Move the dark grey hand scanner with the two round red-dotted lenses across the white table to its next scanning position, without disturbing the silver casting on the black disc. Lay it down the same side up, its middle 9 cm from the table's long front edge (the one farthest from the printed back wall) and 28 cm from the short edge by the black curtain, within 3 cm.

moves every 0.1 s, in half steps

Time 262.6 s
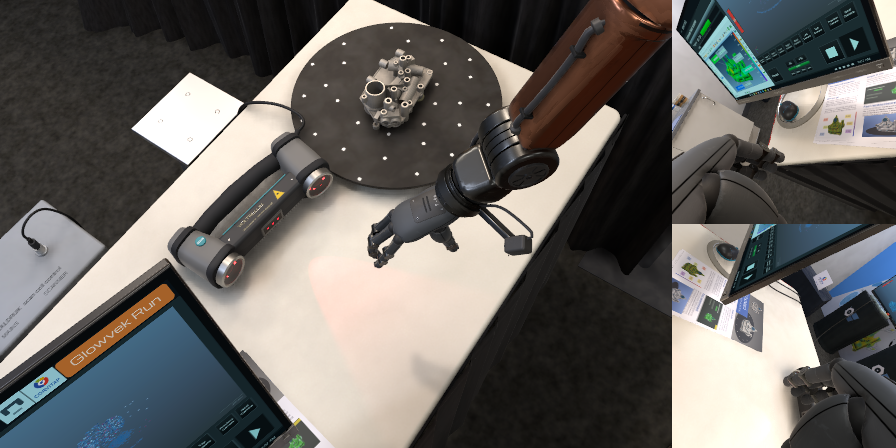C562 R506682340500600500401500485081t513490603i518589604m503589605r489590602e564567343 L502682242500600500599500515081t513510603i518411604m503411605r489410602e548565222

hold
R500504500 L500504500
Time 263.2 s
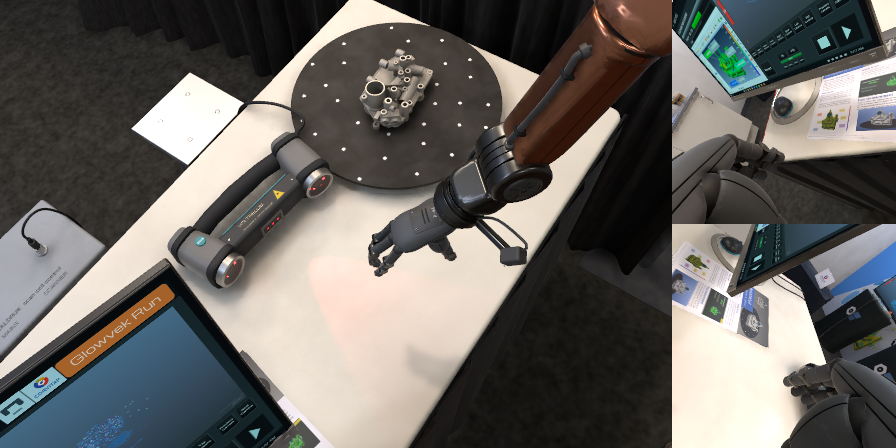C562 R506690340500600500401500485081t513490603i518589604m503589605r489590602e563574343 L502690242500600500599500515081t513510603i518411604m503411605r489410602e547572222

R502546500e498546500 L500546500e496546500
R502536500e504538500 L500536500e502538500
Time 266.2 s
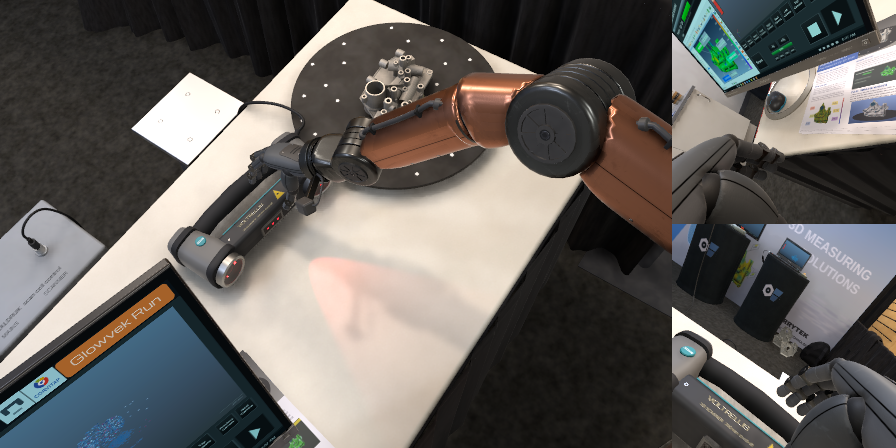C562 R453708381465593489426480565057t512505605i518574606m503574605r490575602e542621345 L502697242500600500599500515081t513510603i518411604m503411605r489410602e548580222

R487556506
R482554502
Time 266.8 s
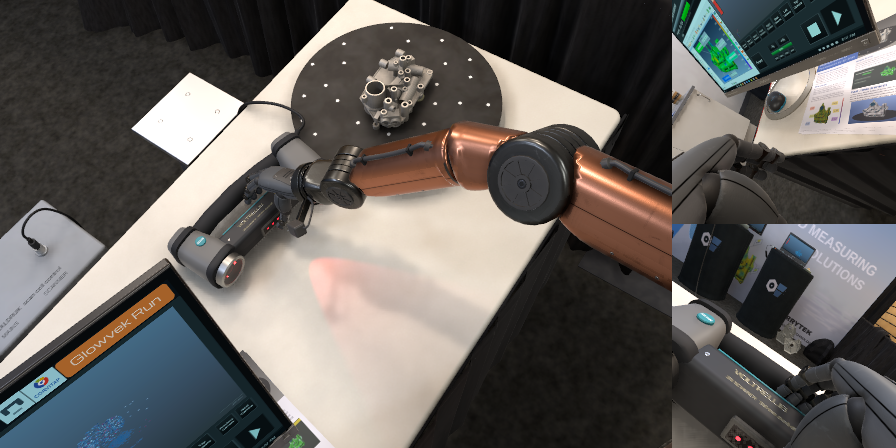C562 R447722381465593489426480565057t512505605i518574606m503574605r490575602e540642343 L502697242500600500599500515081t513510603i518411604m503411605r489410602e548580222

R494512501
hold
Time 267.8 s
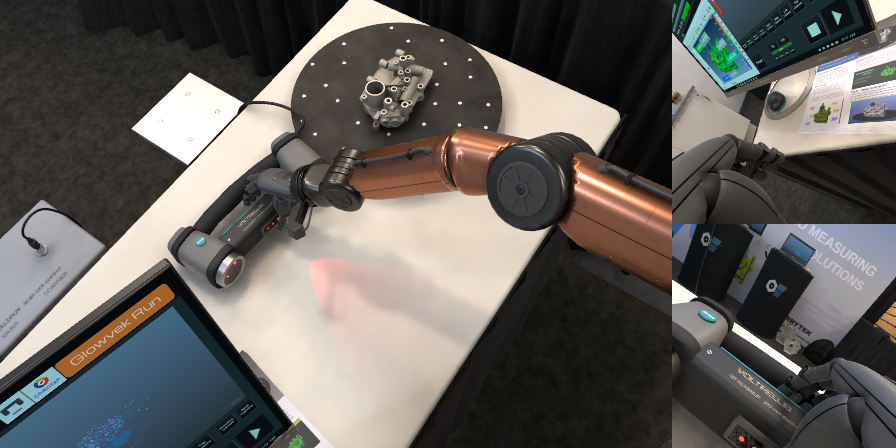C562 R447723381465593489426480565057t512505605i518574606m503574605r490575602e540644342 L502697242500600500599500515081t513510603i518411604m503411605r489410602e548580222

hold
Rt501502499i500497499m500495500r500495500
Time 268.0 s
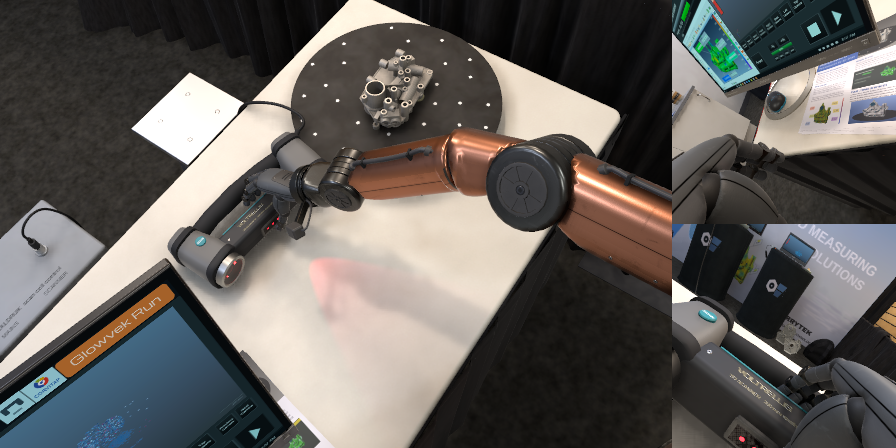C562 R447723381465593489426480565057t512505605i518574606m503574605r490575602e540644342 L502697242500600500599500515081t513510603i518411604m503411605r489410602e548580222

hold
Rt500503500i500496500m500495500r500495500
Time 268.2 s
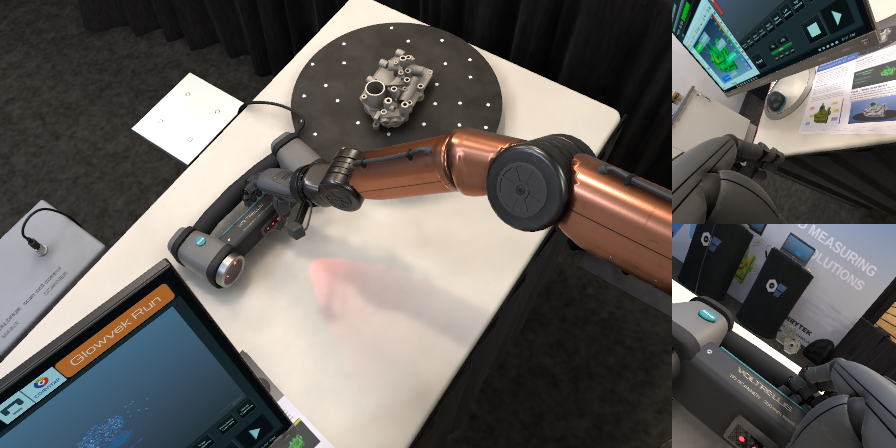C562 R447723381465593489426480565052t513506604i518571605m503571605r490571602e540644342 L502697242500600500599500515081t513510603i518411604m503411605r489410602e548580222

Rt500505500i500494500m500495500r500495500
Rt500505500m500495500r500495500
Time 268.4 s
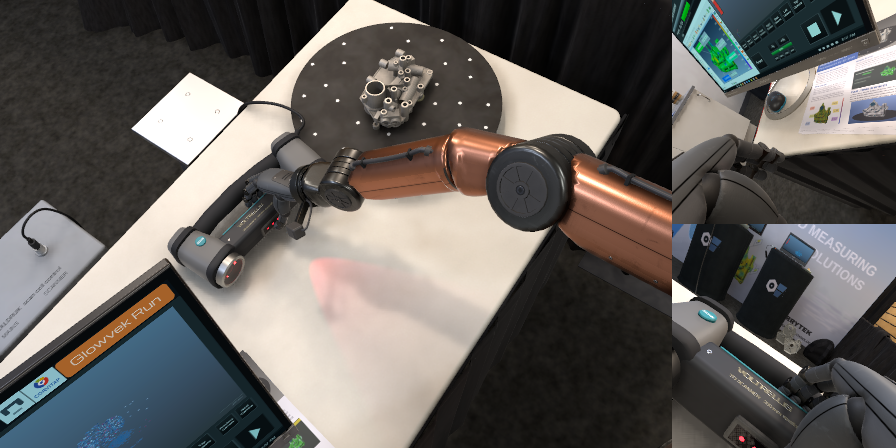C562 R447723381465593489426480565050t513507604i518570605m503569605r490570602e540644342 L502697242500600500599500515081t513510603i518411604m503411605r489410602e548580222

Rt500505500i500495500m500495500r500495500
Rt500504500i500495500m500495500r500495500
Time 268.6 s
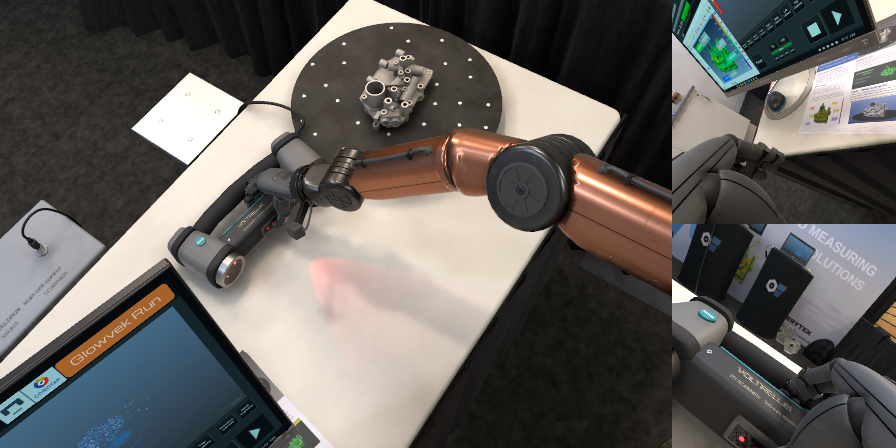C562 R447723381465593489426480565042t513511604i518565605m503565605r490566602e540644342 L502697242500600500599500515081t513510603i518411604m503411605r489410602e548580222

Rt500504500i500495500m500495500r500495500
Rt500499500i500495500m500495500r500495500
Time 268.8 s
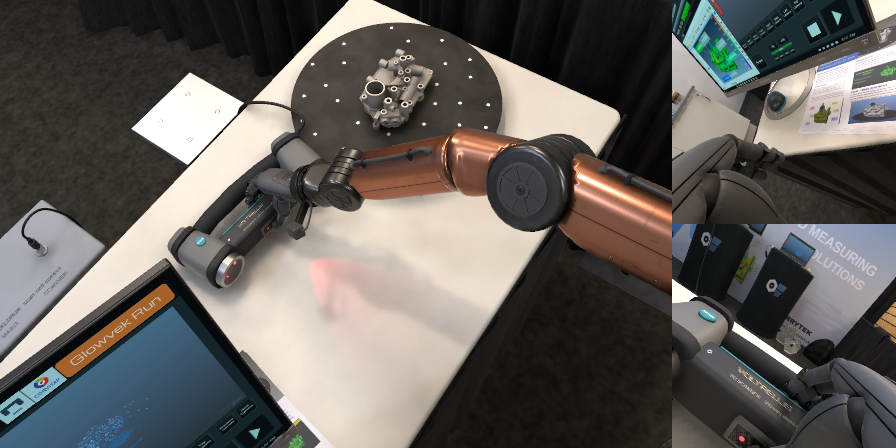C562 R447723381465593489426480565038t513512605i518563605m503562605r490563602e540644342 L502697242500600500599500515081t513510603i518411604m503411605r489410602e548580222

Rt500507499m500498499r500495500
Rt502526494i500488497m500494498r500496499
Rt504541485i499479493m500490496r500494498
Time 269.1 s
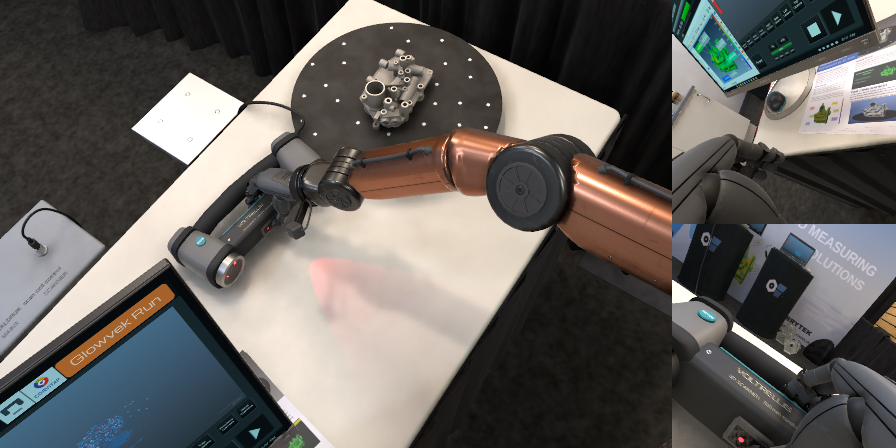C562 R447723381465593489426480565035t513514604i518562605m503561605r489561602e540644342 L502697242500600500599500515081t513510603i518411604m503411605r489410602e548580222

Rt505544481i499476492m500488496r500493498
Rt505544480i499474491m501485495
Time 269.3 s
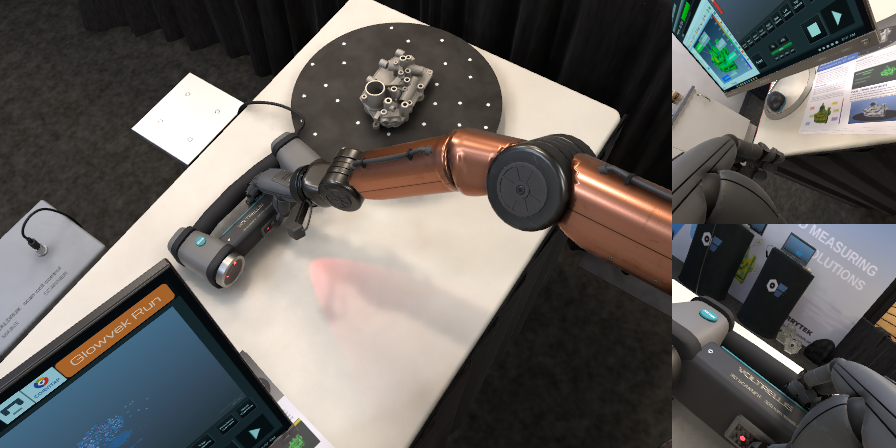C562 R447723381465593489426480564034t513515604i517562605m503561605r489561602e540644342 L502697242500600500599500515081t513510603i518411604m503411605r489410602e548580222

Rm501485495
Ri500473490
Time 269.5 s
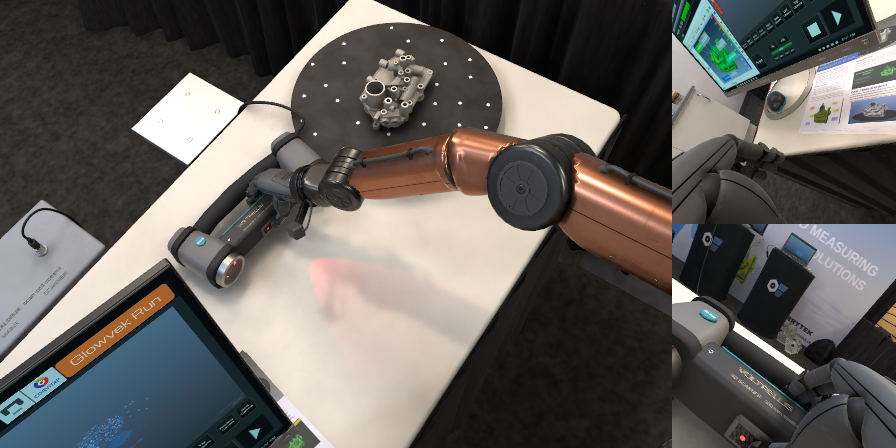C562 R447723381465593489426480564034t513515604i515562605m503561605r489561602e540644342 L502697242500600500599500515081t513510603i518411604m503411605r489410602e548580222

hold
hold
R500496502
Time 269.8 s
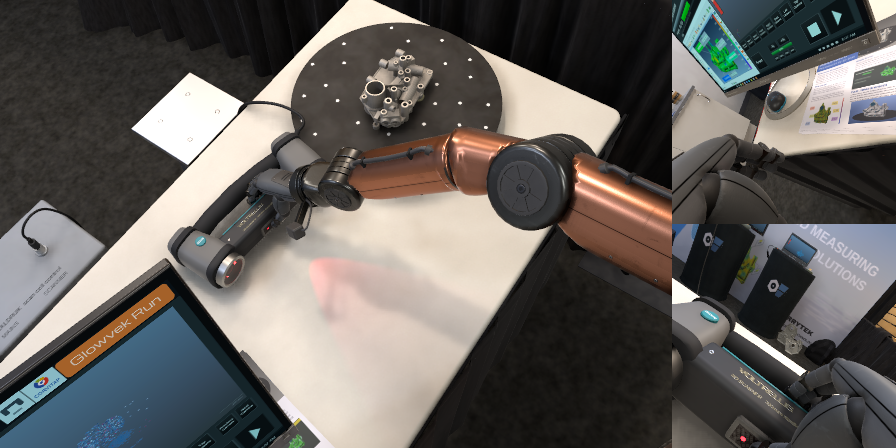C562 R447723381465593489426480564034t512515604i514562605m503561605r489561602e540644342 L502697242500600500599500515081t513510603i518411604m503411605r489410602e548580222

R500482502
R500464500
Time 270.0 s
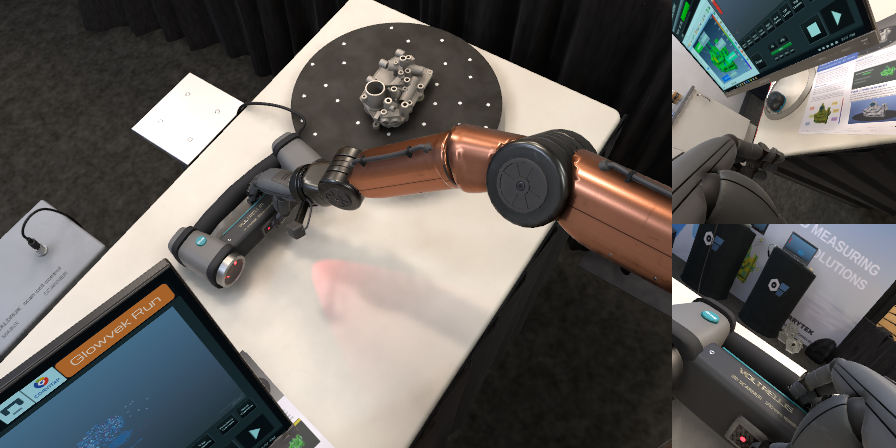C562 R447722381466593488426481564034t512515604i514561605m503561605r489561602e540643343 L502697242500600500599500515081t513510603i518411604m503411605r489410602e548580222

R500440500
R504426498
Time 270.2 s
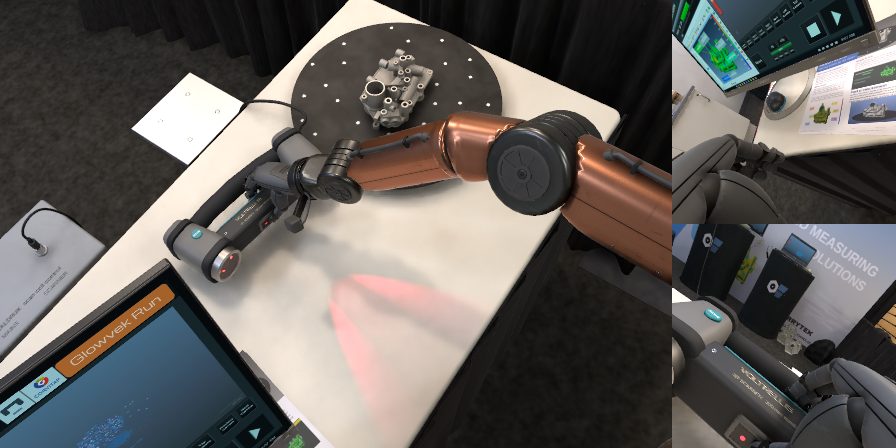C562 R447716381466593489426481564034t513515604i514561605m503561605r489560602e540637343 L502697242500600500599500515081t513510603i518411604m503411605r489410602e548580222

R515422490502502502500
R524430485
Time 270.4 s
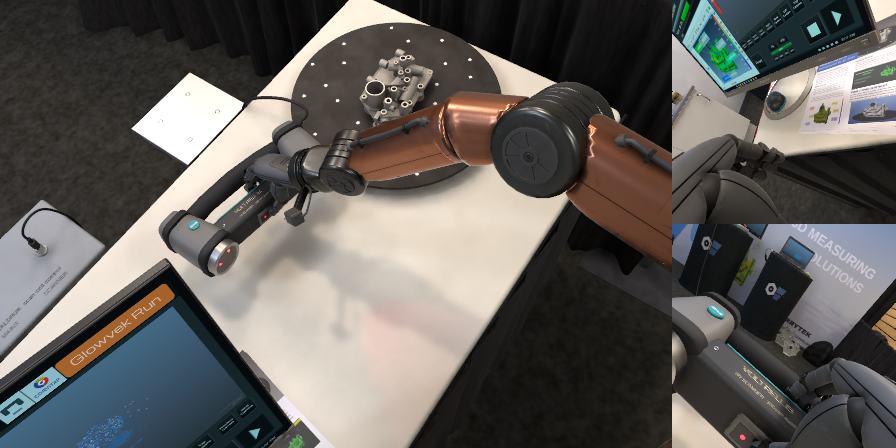C562 R449709379465593489426480564034t513515604i514561605m503561605r489560602e539627343 L502697242500600500599500515081t513510603i518411604m503411605r489410602e548580222

R519454490502502502500
Rt503543480r501492498
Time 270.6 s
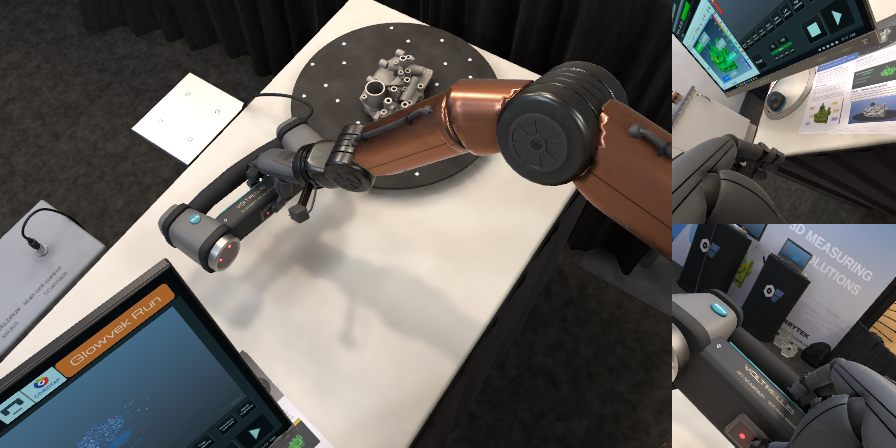C562 R451705378465593489426480565033t513515604i513561605m503561605r489560602e539619343 L502697242500600500599500515081t513510603i518411604m503411605r489410602e548580222

R502494500
hold
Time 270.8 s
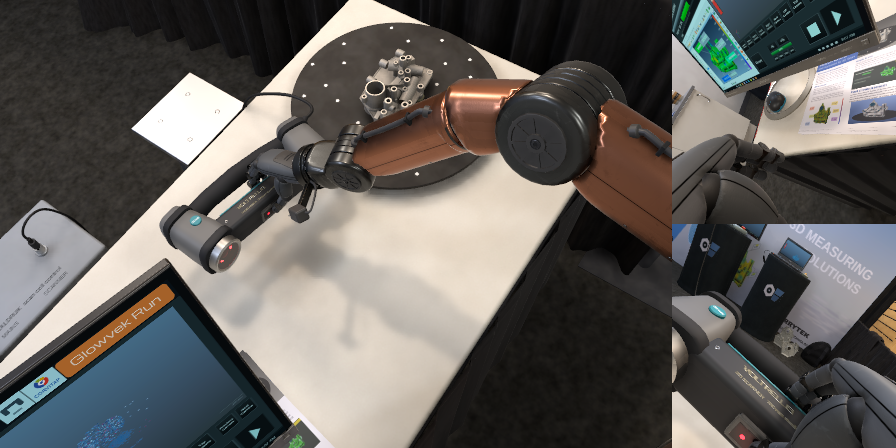C562 R451706378465593489426480565034t513515604i513561605m503561605r489560602e539619343 L502697242500600500599500515081t513510603i518411604m503411605r489410602e548580222

hold
R502490500502502502500
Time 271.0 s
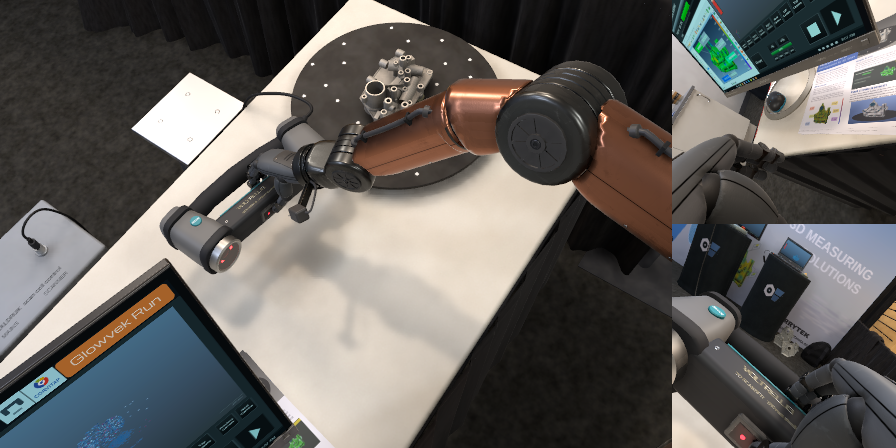C562 R451706378465593489426480565034t513515604i513561605m503561605r489560602e539619343 L502697242500600500599500515081t513510603i518411604m503411605r489410602e548580222

R502492500
R506488497
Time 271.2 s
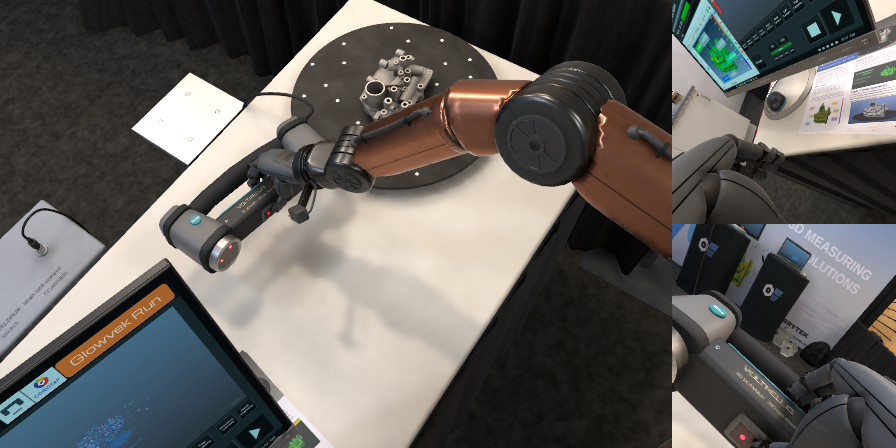C562 R451706378465593490427480565034t513515604i513561605m503561605r489560602e539619342 L502697242500600500599500515081t513510603i518411604m503411605r489410602e548580222

R524468495
R545444491504500502500
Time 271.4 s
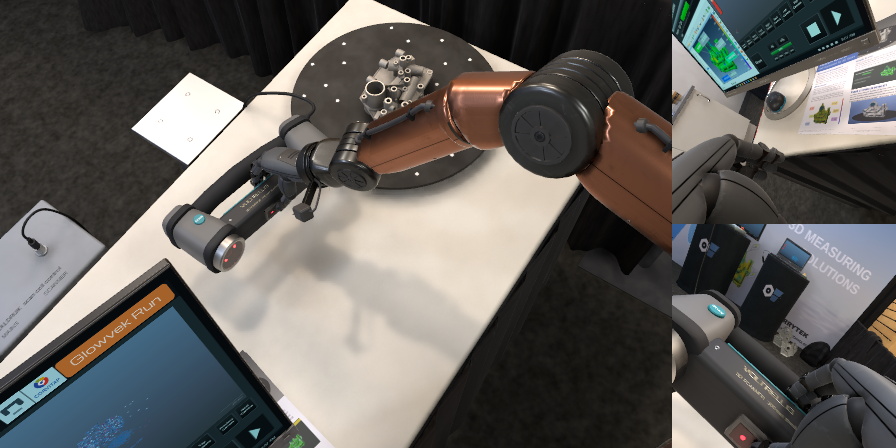C562 R454702378465593490427480565034t512515604i513561605m503561605r489560603e540615342 L502697242500600500599500515081t513510603i518411604m503411605r489410602e548580222

R569432488
R583432486502500500500
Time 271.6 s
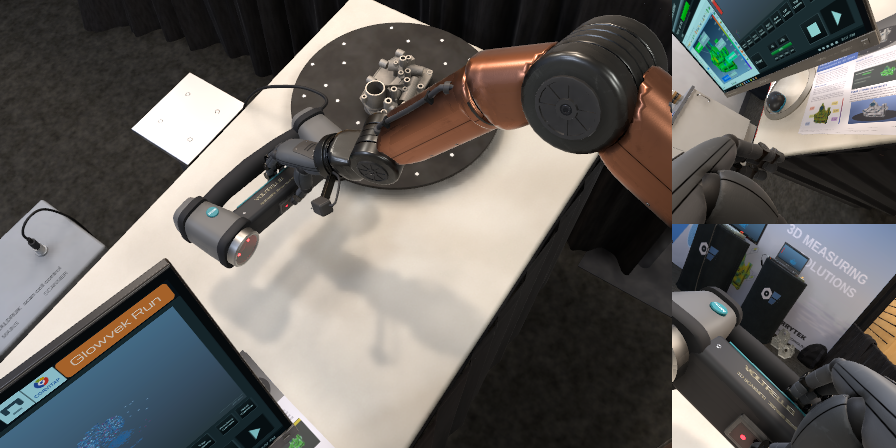C562 R461695376465593490427479564034t512515604i513561605m503561605r489560603e543605342 L502697242500600500599500515081t513510603i518411604m503411605r489410602e548580222

R594436491502500498500t502543480i504473490
R598442493
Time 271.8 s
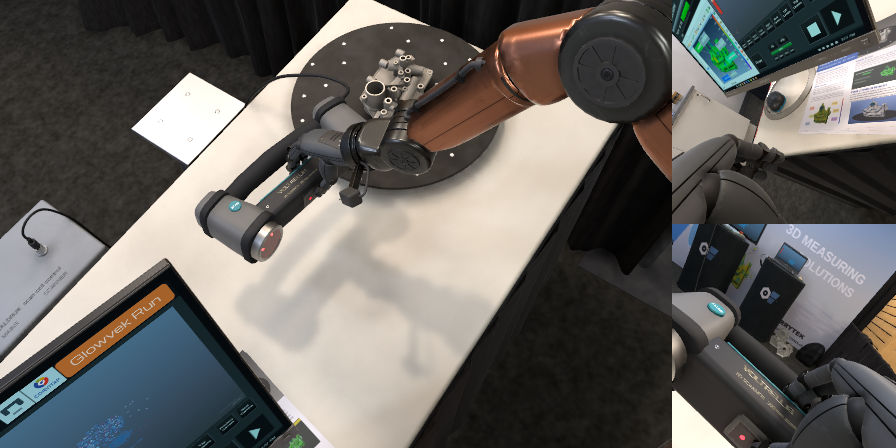C562 R469691376465593491426479564034t512515604i516561605m503561605r489560603e549595342 L502697242500600500599500515081t513510603i518411604m503411605r489410602e548580222

R602454494502498500500
R606464498502498500500i496478492
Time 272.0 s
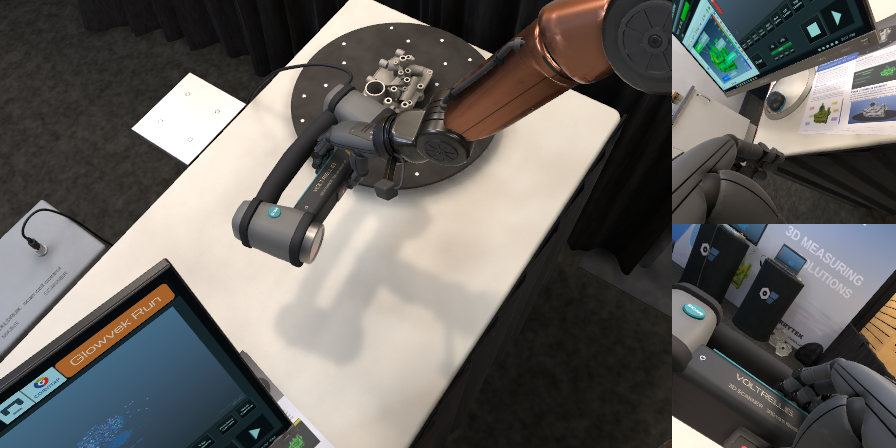C562 R482685375466594491426479564033t505513604i523557605m504561605r490563603e556588343 L502697242500600500599500515081t513510603i518411604m503411605r489410602e548580222

R611474501t509545480i495482494r500490497
R615480505502500500500
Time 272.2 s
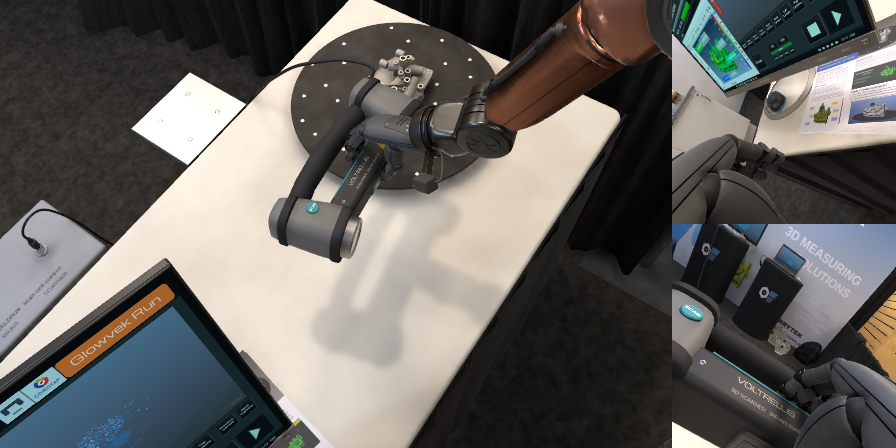C562 R494683375466594491425479563033t504514603i520558605m504561606r489564603e563583343 L502697242500600500599500515081t513510603i518411604m503411605r489410602e548580222

R616488507504500500500t514545480i497481493
R614494509
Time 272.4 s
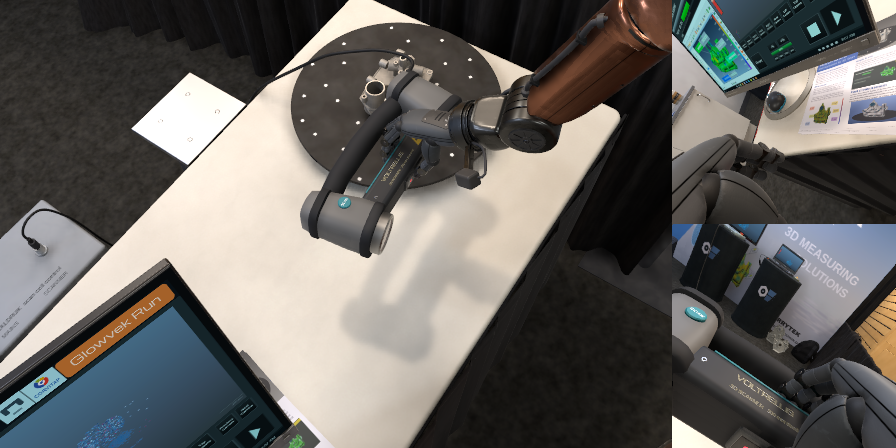C562 R507683376467594492425479563034t507514604i519559605m504561606r489563603e569579343 L502697242500600500599500515081t513510603i518411604m503411605r489410602e548580222

R612496509502498500500t513545480i498479492r501491497
R614494509
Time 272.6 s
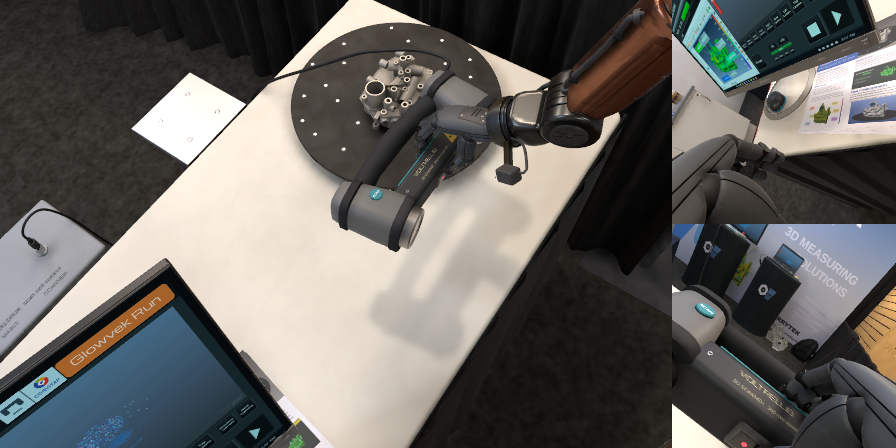C562 R519683377467594492424479562034t510514604i519560605m504561606r489562602e574577344 L502697242500600500599500515081t513510603i518411604m503411605r489410602e548580222

R614492507502500500500
R614496507
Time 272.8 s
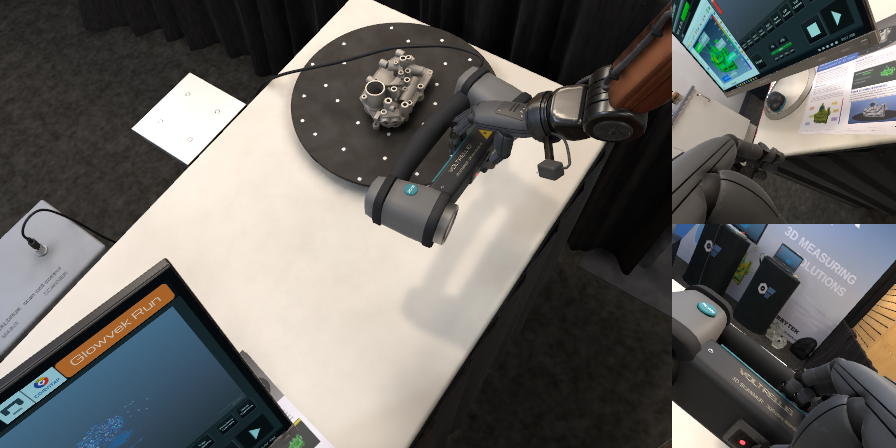C562 R531683378467594492424479562034t511514604i520560605m504560606r490561602e579575344 L502697242500600500599500515081t513510603i518411604m503411605r489410602e548580222

R610504510502500500500
R606518512
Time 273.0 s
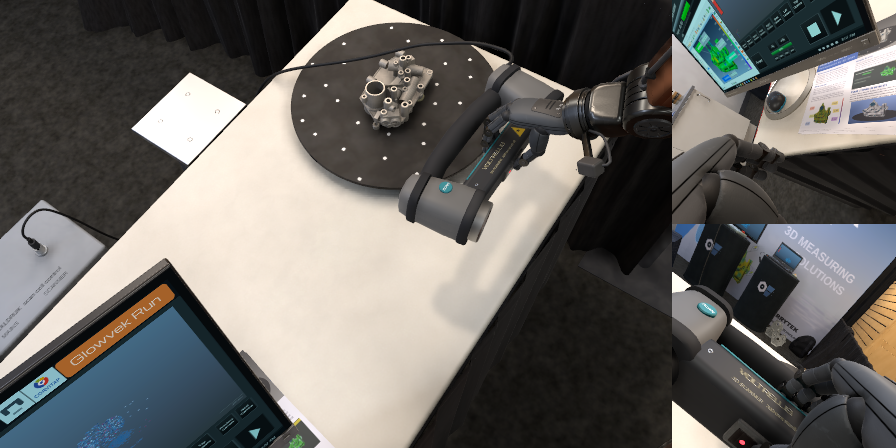C562 R542684379468594493424479562034t511514604i520560605m504560606r490561602e583575345 L502697242500600500599500515081t513510603i518411604m503411605r489410602e548580222

R594542513502500500500
R580566513
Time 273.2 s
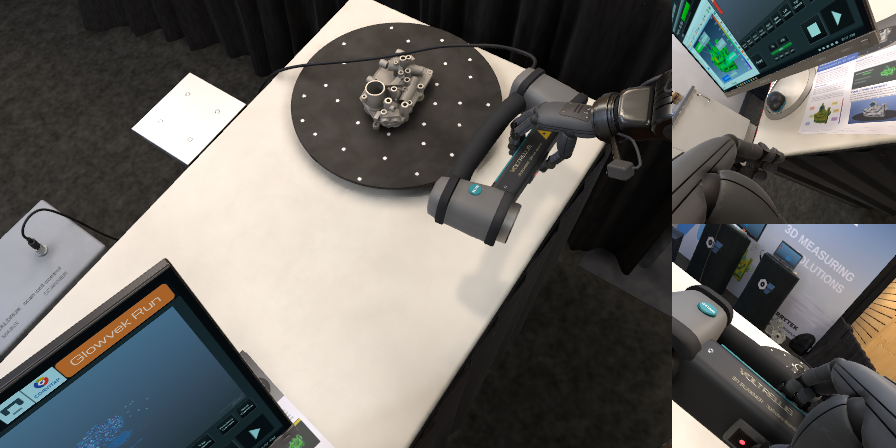C562 R552690381468594493424479561034t511514604i520560605m504560606r490561602e586579348 L502697242500600500599500515081t513510603i518411604m503411605r489410602e548580222

R555582510502500500500t509545479i497477491r500493498
R535588508
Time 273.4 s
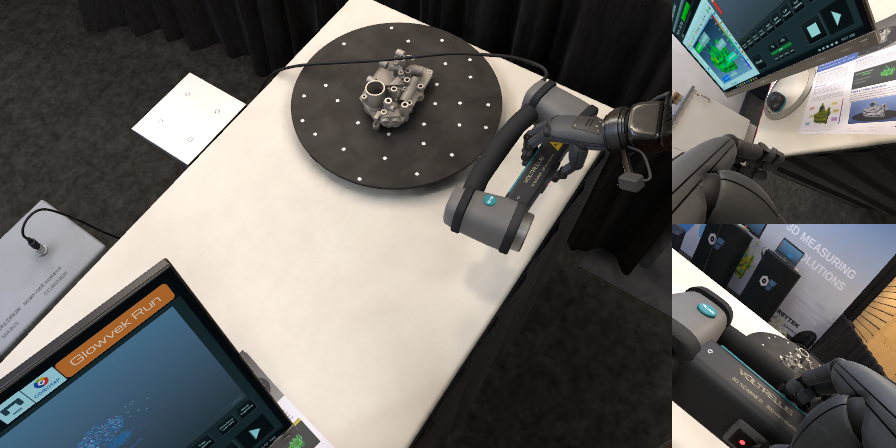C562 R557700382468595493423479561034t512514604i519560605m504560606r490561602e587587354 L502697242500600500599500515081t513510603i518411604m503411605r489410602e548580222

R515582504
R504574504
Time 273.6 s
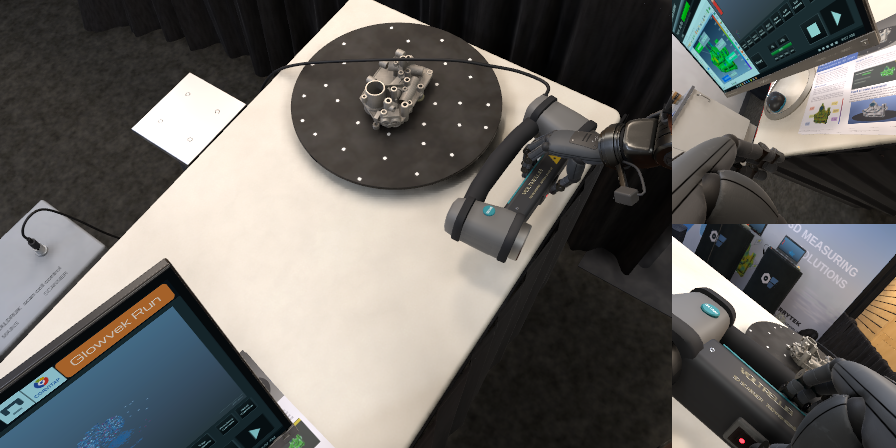C562 R558710382468595493423479561034t513514604i518560605m504560606r489561602e588596359 L502697242500600500599500515081t513510603i518411604m503411605r489410602e548580222

R498562502
R496550502
